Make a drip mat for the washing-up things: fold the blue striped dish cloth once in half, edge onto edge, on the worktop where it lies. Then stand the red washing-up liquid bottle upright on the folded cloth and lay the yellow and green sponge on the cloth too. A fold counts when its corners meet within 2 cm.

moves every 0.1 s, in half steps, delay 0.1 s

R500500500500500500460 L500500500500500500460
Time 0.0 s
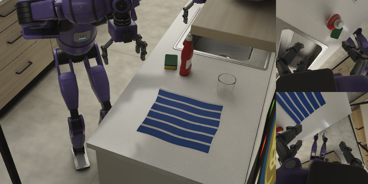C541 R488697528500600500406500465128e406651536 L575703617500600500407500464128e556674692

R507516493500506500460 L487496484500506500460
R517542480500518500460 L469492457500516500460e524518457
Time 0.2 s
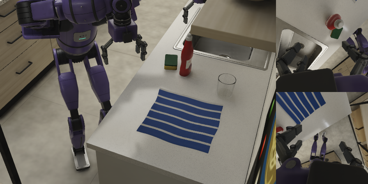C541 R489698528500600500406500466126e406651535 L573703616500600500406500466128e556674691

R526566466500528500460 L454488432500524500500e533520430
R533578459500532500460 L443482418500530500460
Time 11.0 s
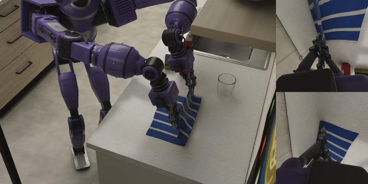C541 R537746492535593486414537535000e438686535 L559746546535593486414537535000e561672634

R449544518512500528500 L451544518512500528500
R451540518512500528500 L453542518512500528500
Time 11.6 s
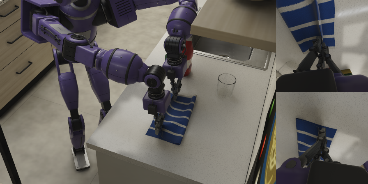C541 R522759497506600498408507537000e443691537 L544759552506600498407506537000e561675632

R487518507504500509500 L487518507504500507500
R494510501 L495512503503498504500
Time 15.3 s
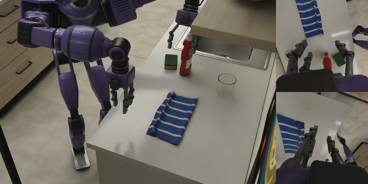C541 R481730505501600499407501537040e400665527 L552711577478588459411499545104e563686681

R421474512 L528468558469506516500e478550584
R434480509 L528474558469506516500e474552576
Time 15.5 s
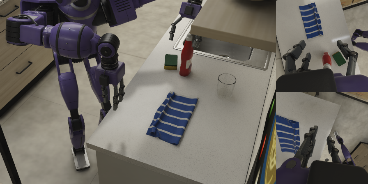C541 R472727506501600499407501537040e391663528 L555707583472581449412499547104e561692691

R451484508 L528478558471506516500e474554564
R473492505 L526482548476506513500e479550547
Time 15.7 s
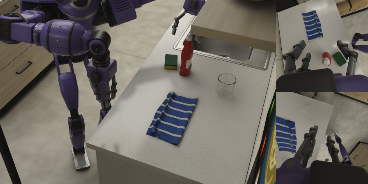C541 R467725507501600500407501537040e385663528 L558704590466573441413500550104e558698699

L520486537480504510500
L511492522489502506500
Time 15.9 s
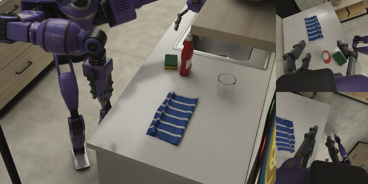C541 R466725507501600500407501537040e384662529 L560703594462566435414500551104e556703702

L506496509496500503500
hold
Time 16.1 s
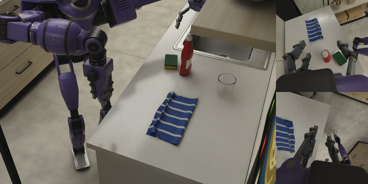C541 R466725507500600500407500537040e384663529 L561702595461564434414500551104e555704703

R500500498
hold
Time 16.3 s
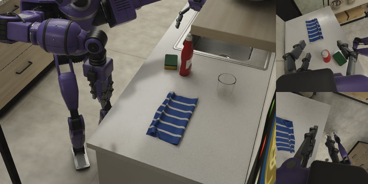C541 R466725507500600500407500537040e384663529 L561702595461564434414500551104e555704703

R500500500
L500506500
L498530500
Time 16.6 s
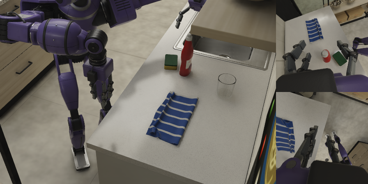C541 R466725507500600500407500537040e384663529 L561702595461564434414500551104e555704703

L498558500500502500500
L498576502
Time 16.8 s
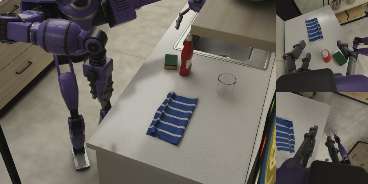C541 R466725507500600500407500537040e384663529 L560707595461565434414500551104e554707705

L498584502e482524524
L498588500e483524520
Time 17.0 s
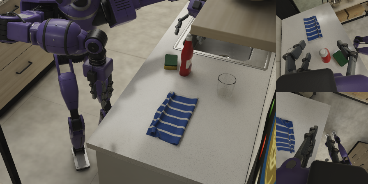C541 R466725507500600500407500537040e384663529 L560716595460564435415500552104e552709707

L498586500500500500500e485526517
L500578500e487522515
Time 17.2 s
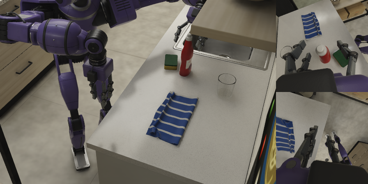C541 R466725507500600500407500537040e384662529 L560726595460564435415500552104e551713709

L500570502e488520513
L498556502500502500500e493518505
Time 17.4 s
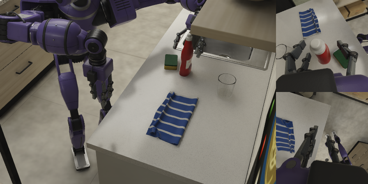C541 R466725507500600500407500537040e384662529 L560734595460564435415500552104e550715710

L498542502e495510505
L500522500e498506500
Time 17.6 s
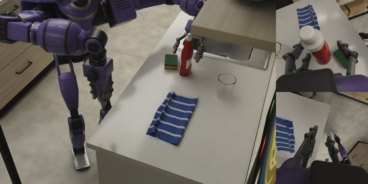C541 R466725507500600500407500537040e384662529 L560740596459564435415500553104e549716711

Le500498500
L500500500
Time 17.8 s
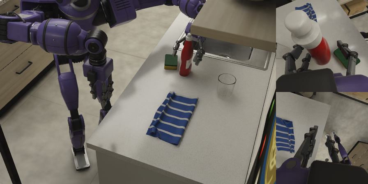C541 R466725507500600500407500537040e384662529 L560742595459564435415500553104e549716711

hold
L500500500500500500460
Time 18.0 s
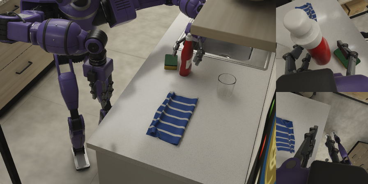C541 R466725507500600500407500537040e384662529 L560742595459564435415500553104e549716711

L500500500500500500460
L500500500500500500460
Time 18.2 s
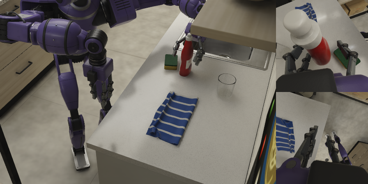C541 R466725507500600500407500537040e384662529 L560742596459564435415500553104e549716711

hold
hold
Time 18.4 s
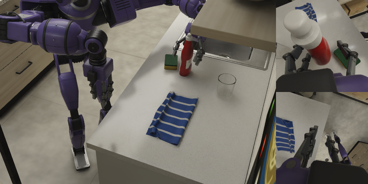C541 R466725507500600500407500537040e384662529 L560742595459564435415500553100e549716711

L500500500500500500460
L500500500500500500460
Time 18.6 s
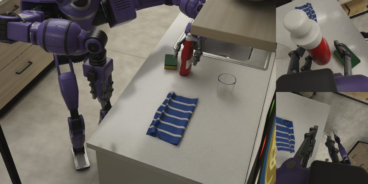C541 R466725507500600500407500537040e384662529 L560742595459564435415500553066e549716711

L500500500500500500460
L500500500500500500460
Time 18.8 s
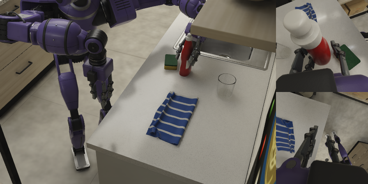C541 R466725507500600500407500537040e384662529 L560742595459564435415500553058e549716711

L500500500500500500460
L500500500500500500460
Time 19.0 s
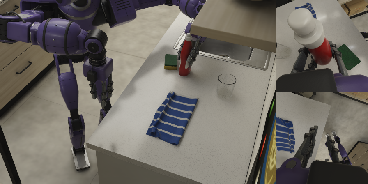C541 R466725507500600500407500537040e384662529 L560742595459564435415500553047e549716711

L500500500500500500490
L500496500500500500490
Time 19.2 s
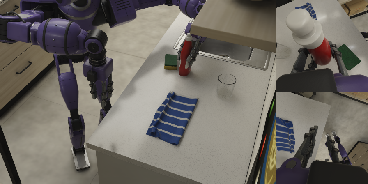C541 R466725507500600500407500537040e384662529 L560742595459564435415500553046e549716711

L500472502500500500490
L500442498
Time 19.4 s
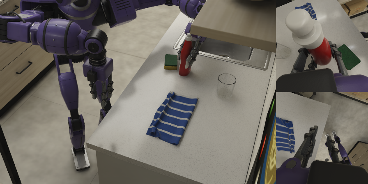C541 R466725507500600500407500537040e384662529 L560740596459564435415500553046e549716711

L498422490
L493414477500498500500
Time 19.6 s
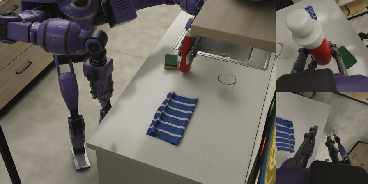C541 R466725507500600500407500537040e384662529 L560731595459564435415500553046e551714709

L487432445e533454459
L481456414500498500500
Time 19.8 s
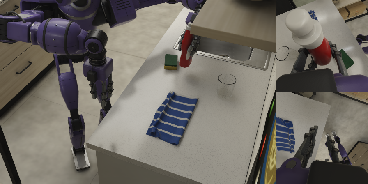C541 R466725507500600500407500537040e384662529 L558724589460564435415500552046e554709705

L476480397500496500500
L475492393498494500500
